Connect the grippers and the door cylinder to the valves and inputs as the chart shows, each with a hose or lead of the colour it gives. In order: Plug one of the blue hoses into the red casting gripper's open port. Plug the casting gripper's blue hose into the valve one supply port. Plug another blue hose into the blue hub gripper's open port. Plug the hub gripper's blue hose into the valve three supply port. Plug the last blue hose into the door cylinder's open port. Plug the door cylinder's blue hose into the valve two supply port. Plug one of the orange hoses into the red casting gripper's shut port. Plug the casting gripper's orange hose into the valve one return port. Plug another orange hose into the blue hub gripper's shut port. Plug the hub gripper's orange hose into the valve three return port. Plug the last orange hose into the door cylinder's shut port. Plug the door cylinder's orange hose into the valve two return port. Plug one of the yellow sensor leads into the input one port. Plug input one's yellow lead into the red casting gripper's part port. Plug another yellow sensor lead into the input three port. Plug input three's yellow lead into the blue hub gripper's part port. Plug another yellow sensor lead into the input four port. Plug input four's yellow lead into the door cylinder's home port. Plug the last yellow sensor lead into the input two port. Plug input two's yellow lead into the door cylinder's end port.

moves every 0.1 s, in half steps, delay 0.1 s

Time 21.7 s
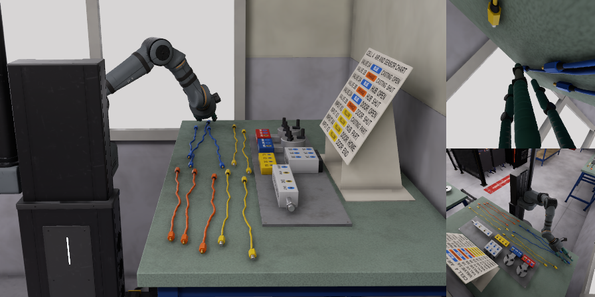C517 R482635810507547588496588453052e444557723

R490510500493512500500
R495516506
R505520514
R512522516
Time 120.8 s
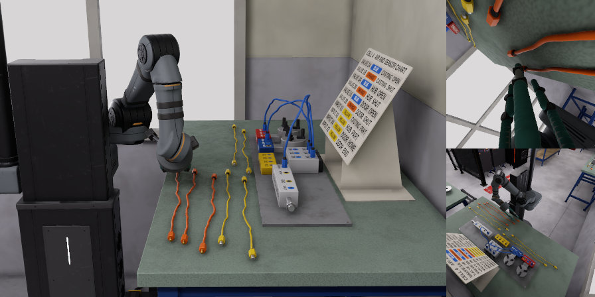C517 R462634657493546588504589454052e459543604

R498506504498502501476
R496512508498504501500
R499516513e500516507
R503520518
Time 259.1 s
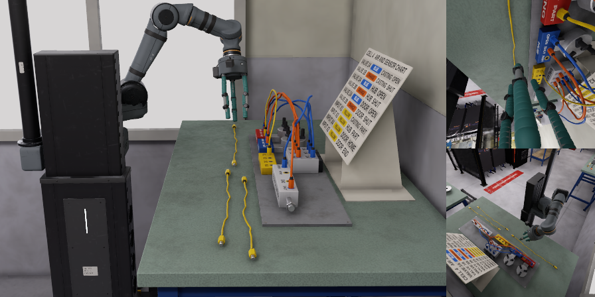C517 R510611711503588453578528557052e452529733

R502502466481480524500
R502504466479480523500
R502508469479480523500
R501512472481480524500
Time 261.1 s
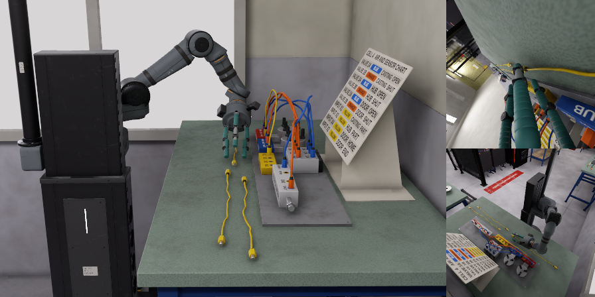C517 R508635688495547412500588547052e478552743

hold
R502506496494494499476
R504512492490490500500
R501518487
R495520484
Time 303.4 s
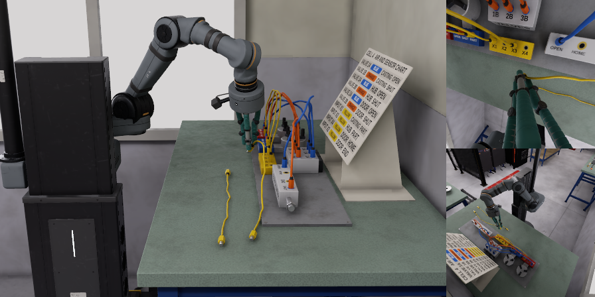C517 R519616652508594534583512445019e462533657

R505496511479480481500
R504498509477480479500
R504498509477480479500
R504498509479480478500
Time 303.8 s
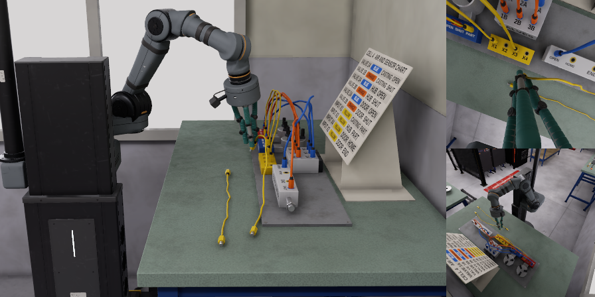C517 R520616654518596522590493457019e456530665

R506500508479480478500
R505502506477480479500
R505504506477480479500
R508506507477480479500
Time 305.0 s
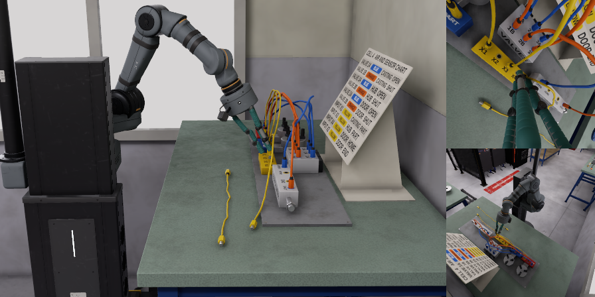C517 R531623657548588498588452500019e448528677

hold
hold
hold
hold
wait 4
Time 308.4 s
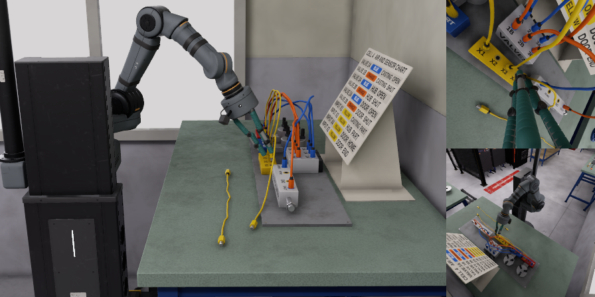C517 R532624657550587498587450501019e448529677

hold
hold
hold
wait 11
R502510499499500498500
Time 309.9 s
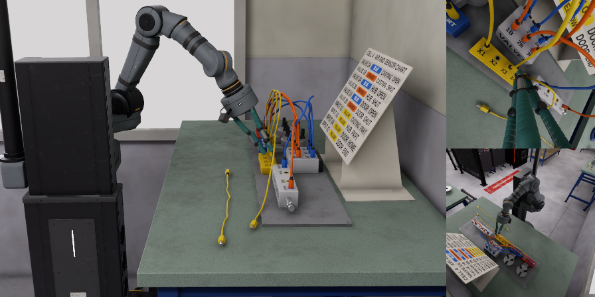C517 R532623657550587498587450501019e448528678

R502518499498500497500
R500520500
R497516500
R499516498
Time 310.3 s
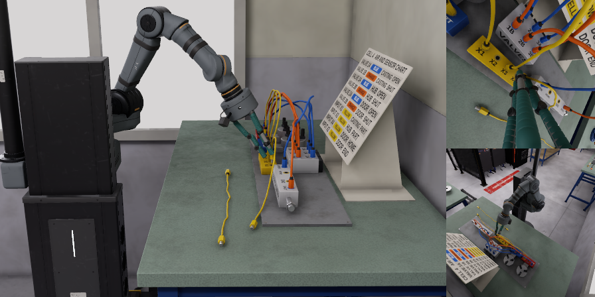C517 R532626657551586497586449501019e449529677

R500516500
R500512500
hold
hold
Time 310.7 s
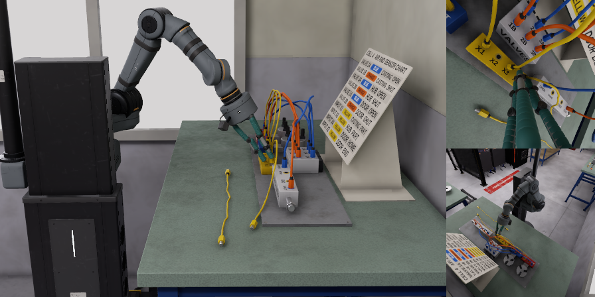C517 R532629657552586497586448501019e450530677

hold
hold
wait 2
R501516502
R501526502
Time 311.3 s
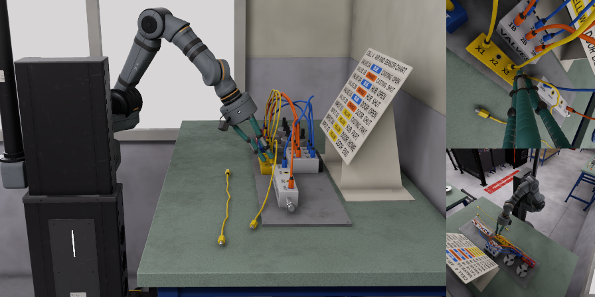C517 R532629657552586497586448501019e450530677

R498528501
R498530501
R498524501
hold
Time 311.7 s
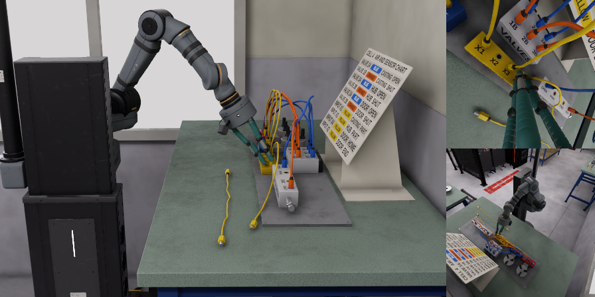C517 R532631657553585496585447501019e451531677

hold
hold
R500514503
R500502503
R500498503
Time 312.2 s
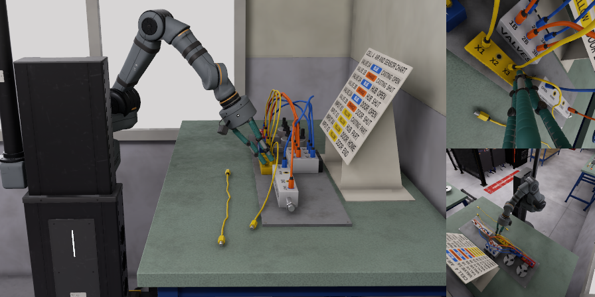C517 R532631657552585496585448501019e451531677

R498496501
hold
hold
hold
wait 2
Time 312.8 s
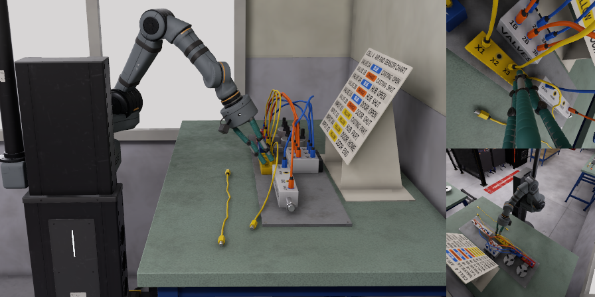C517 R532631657551586497586449501019e451531677

R500498503
R500500503500500500510
hold
hold
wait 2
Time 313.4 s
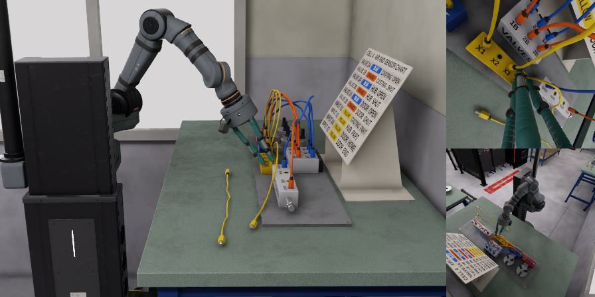C517 R532631657551586496586449501028e451531677

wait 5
R500502500
hold
hold
R480492500
R458478496500498500500
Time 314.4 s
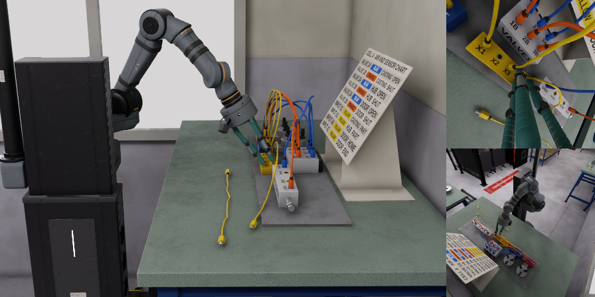C517 R531630657551586497586449501029e449530677

R441460487495494504500
R434452474491492512500
R447456462487488519500
R464462457483484525523
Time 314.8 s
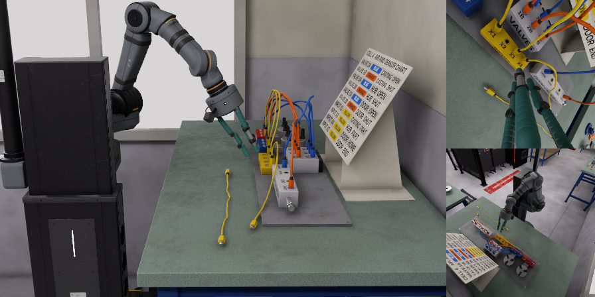C517 R518621652545589495589455510029e439525679

R476464451482482526500
R484466445480482527500
R491472440480482527500
R497478438480482527500
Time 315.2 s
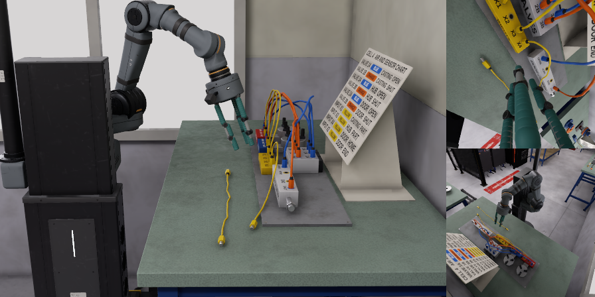C517 R514614643531594489593473526046e440525677

R498484437482482526500
R501488437481482524500
R504490438481482524500
R505492439481482524500
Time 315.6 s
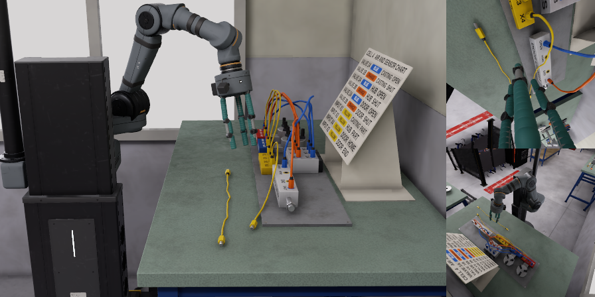C517 R514610629515597478591496541052e449527671

R507496438481482524500
R507498438481480524500
R508498440481480524500
R508498440481482524500
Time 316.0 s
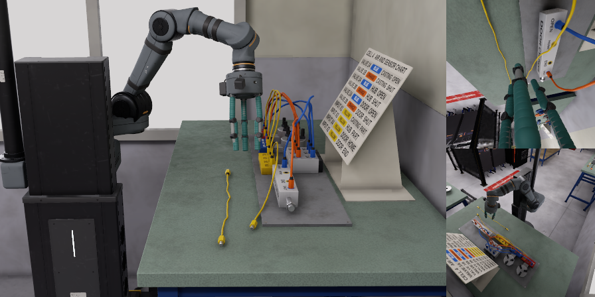C517 R515609616500594466582519554052e460531665

R508498440481482524500
R508500440481482524500
R509502441481482524500
R509502441481482524500e534514472
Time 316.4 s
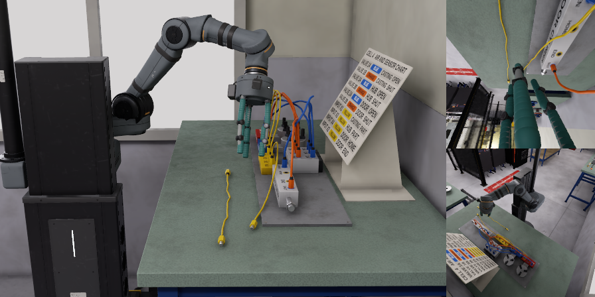C517 R517609602489587452568542560052e469536659

R509506441481480524500e530508466
R505512439482480523500e528510467
R506520444482482523500e528518474
R507524448481482524500e530524480
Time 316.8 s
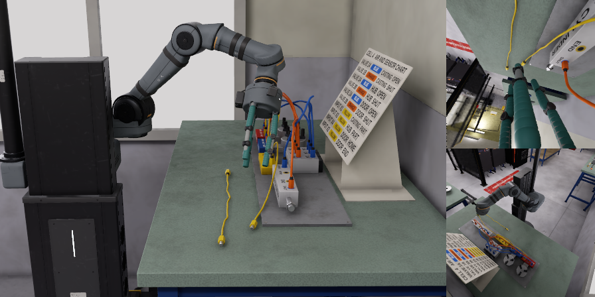C517 R518612588480575437547564561052e478540651

R508530450481480524500
R507536452481480524500
R504540458481480524500
R503546463482482523500
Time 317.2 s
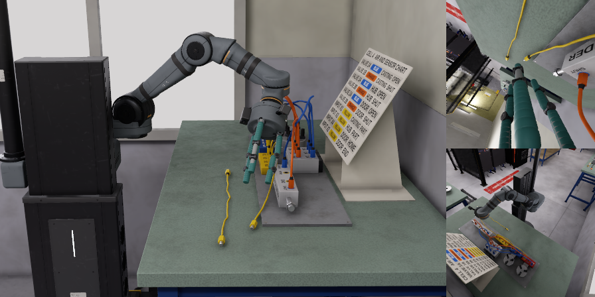C517 R520620577478561424524579556052e485548648

R502554466486486518500
R502558469489490513500
R501548474495494506500
R500534483
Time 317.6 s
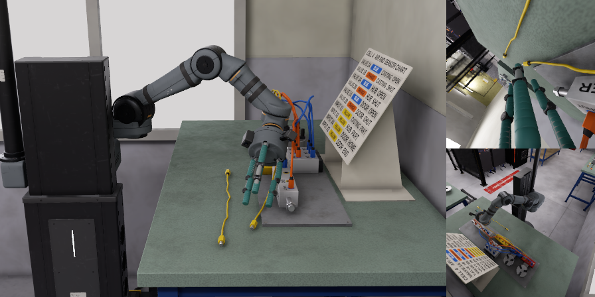C517 R520631570478552417511585551052e491557645

R500518493
hold
hold
R500500500
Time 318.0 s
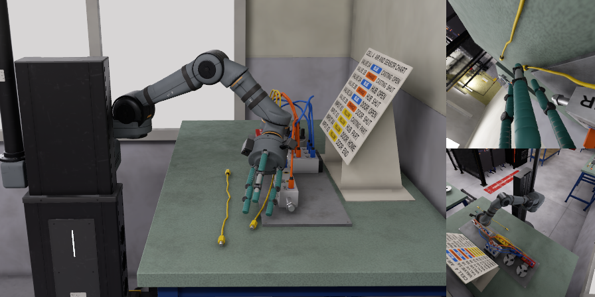C517 R520634569478552417511585551052e492558645

hold
hold
R498506491497496500476
R497514482497492500500
R493518483
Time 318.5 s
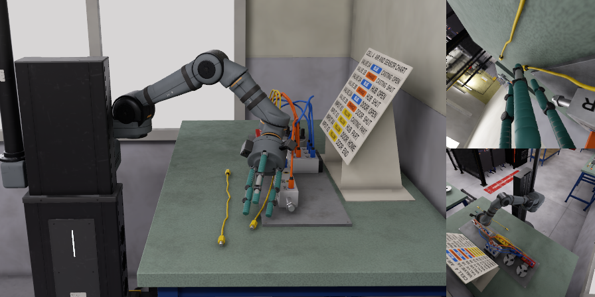C517 R519635568481551416509586550044e491558644

R491518487500500500500
R486512495500504500500
R484506502500508500500
R482504503500512500500
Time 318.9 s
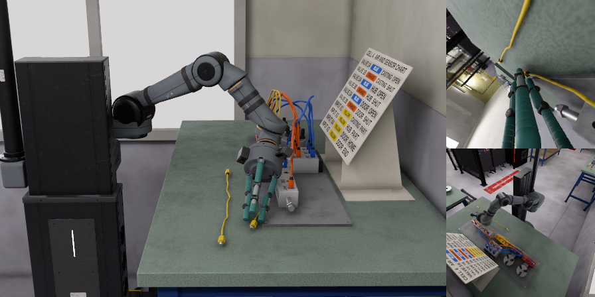C517 R516638566478551417511586550028e492559642

R484506505500510500500
R494508502500506500500
R502510499
R503512498
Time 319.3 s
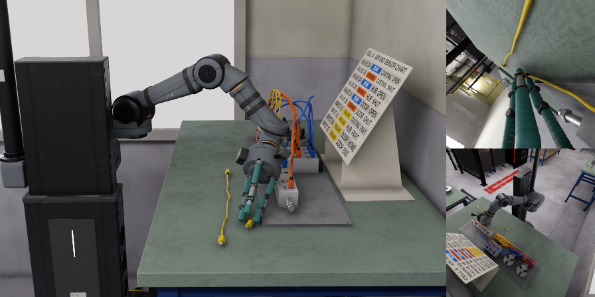C517 R515639567474551418514586549028e493562642

R503512498
hold
hold
hold
hold
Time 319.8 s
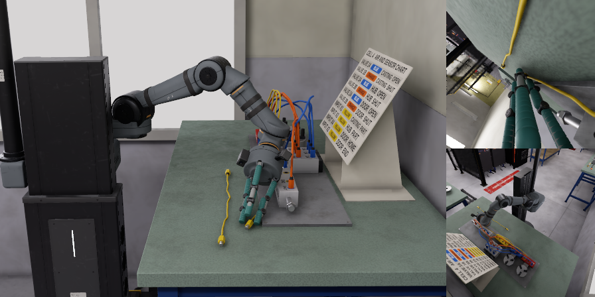C517 R515640566474550418513586549028e493563642

hold
R503504498507502500500
R506500498510504497500
R503502498508502497500
R504506499503500498500
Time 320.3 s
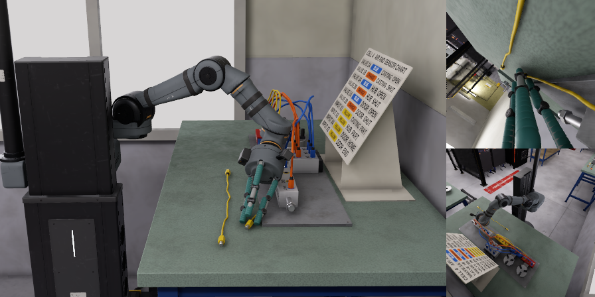C517 R515640566472554421515584552028e493562641

hold
R503508500502500499473
hold
R503510500
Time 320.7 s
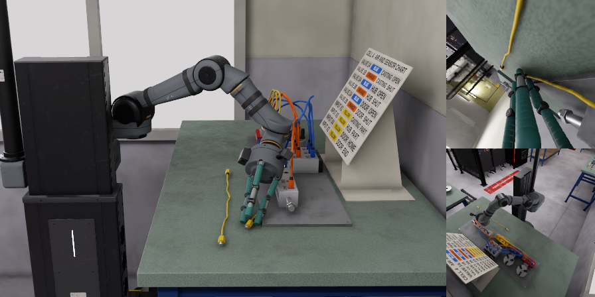C517 R516640566473555421516583553021e493562640

hold
hold
hold
hold
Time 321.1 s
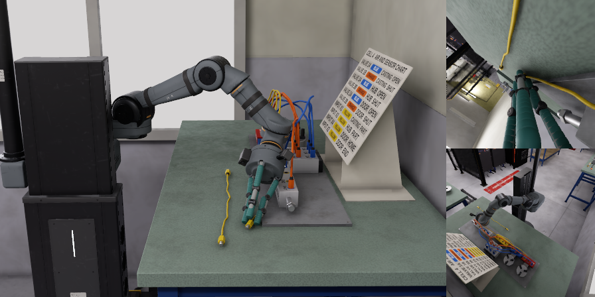C517 R516640566473555421516584553019e493562640

hold
hold
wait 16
R500486503
R500462507
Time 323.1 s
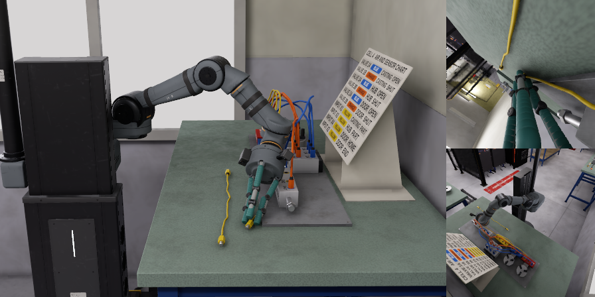C517 R516640566473555421516583553019e493562640

R504440522504506492500
R506434535508512484500
R508444538515516479500
R508460534517520475500
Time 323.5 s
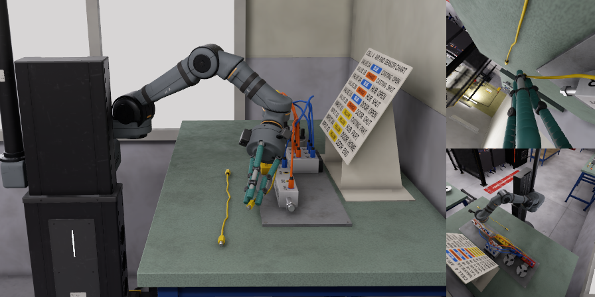C517 R517626573474563427528578557019e487552644

R508470531515522474500
R508476534515522474500
R507478537517520475500
R506480538517520475500
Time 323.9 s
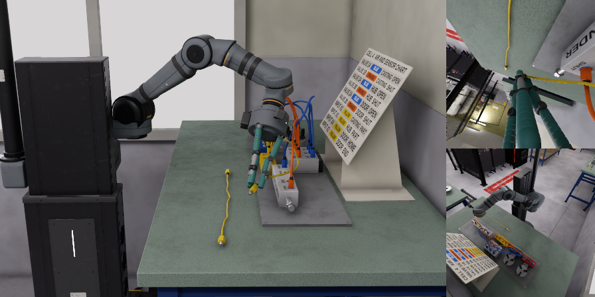C517 R519621579476574438549565558019e484547644

R506482538517522473500
R506484538517522473500
R506486538517520475500
R506488538517520475500
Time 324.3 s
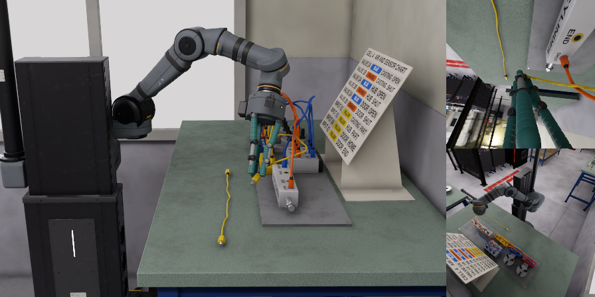C517 R520617588483586451570545555019e479542645

R504488539515520474500
R503488538517520473500
R503488538517520473500
R503490538517520475500
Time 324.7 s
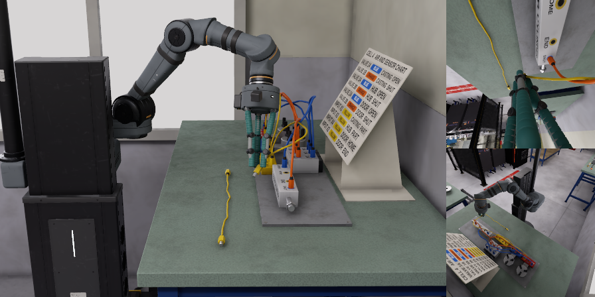C517 R521614596495593464585523547019e472536646

R502492540517520475500
R502492540517520473500
R501490539517520473500
R501490539517520475500
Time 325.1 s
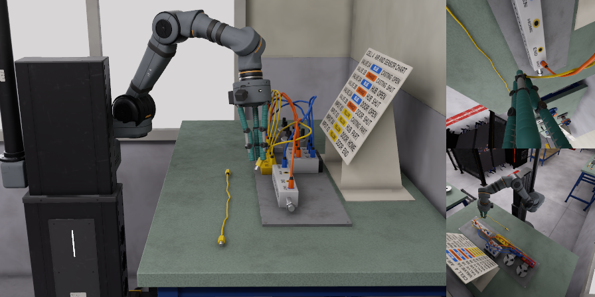C517 R522612606512596476595497532019e462530650

R504492539517520475500
R505494541515520474500
R504496539515520474500
R506496538517520475500
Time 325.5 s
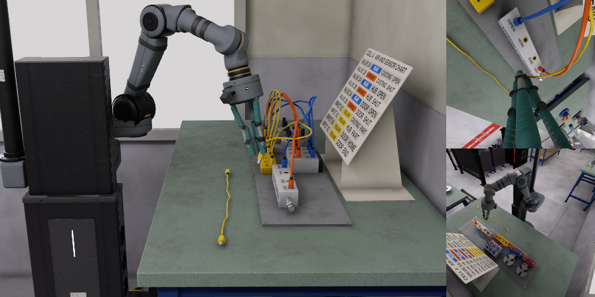C517 R523611615528595485595474515019e453526655

R510498537517520475500
R514502537517518473500
R524508532517518473500
R538514524515518477500
